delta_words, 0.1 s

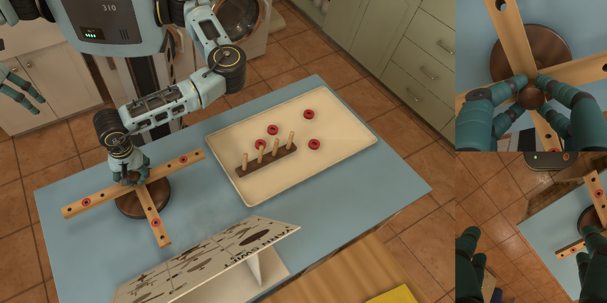R -528 582 526, 0 100 0, 100 0 -6, 112, tips 19 -66 131, 19 66 131, -19 66 131, -19 -66 131. L -255 778 429, 0 100 0, -98 0 -19, 8, tips 19 12 131, 19 -12 132, -19 -14 131, -19 13 131. Base. Camera 1689, 0 83 55, 100 -1 0

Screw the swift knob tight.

R right 0 tipaway 0 L right 0 close 8t500494500i500500500m500504500r500501500 B500500500
